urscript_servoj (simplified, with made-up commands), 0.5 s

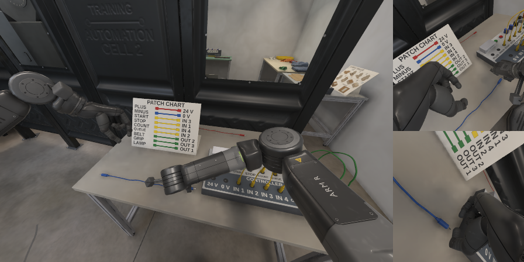R joints 89 3 -109 101 50 -94 101, 428 26 849, -2 -26 -96, 100 -5 0, 13, tips 17 27 107, 17 66 108, 6 44 74, -10 40 66, -21 40 59. L joints 86 66 -59 102 106 -77 12, 450 252 1102, -19 -28 -94, -85 53 2, 13, tips 15 -28 124, 15 -67 125, 6 -44 74, -10 -40 66, -21 -39 60. Torso joints 284. Base. Head 0 34. Camera 105 3 1388, 80 0 -61, 0 -100 0
right: servoj([1.5606, 0.0523, -1.8974, 1.7562, 0.8725, -1.6485, 1.7635])
right: rq_move(222)
right: set_thumb([0.017, 0.027, 0.107])
right: set_index([0.017, 0.066, 0.108])
right: set_middle([0.006, 0.044, 0.074])
right: set_ring([-0.010, 0.040, 0.066])
right: set_little([-0.021, 0.040, 0.059])
left: servoj([1.5084, 1.1567, -1.0366, 1.7887, 1.8529, -1.3364, 0.2160])
left: rq_move(222)
left: set_thumb([0.015, -0.028, 0.124])
left: set_index([0.015, -0.067, 0.125])
left: set_middle([0.006, -0.044, 0.074])
left: set_ring([-0.010, -0.040, 0.066])
left: set_little([-0.021, -0.039, 0.060])
set_torso([0.284])
set_base([0.000, 0.000, 0.0000])
set_head([-0.0012, 0.6014])

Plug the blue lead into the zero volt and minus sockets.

right: servoj([1.5397, 0.0421, -1.9202, 1.7363, 0.8535, -1.6331, 1.7806])
right: rq_move(220)
left: servoj([1.5108, 1.1564, -1.0352, 1.7875, 1.8544, -1.3386, 0.2163])
left: set_thumb([0.015, -0.027, 0.124])
left: set_ring([-0.010, -0.041, 0.066])
left: set_little([-0.022, -0.039, 0.059])
set_torso([0.283])
set_base([0.000, 0.000, 0.0002])
set_head([-0.0028, 0.6013])
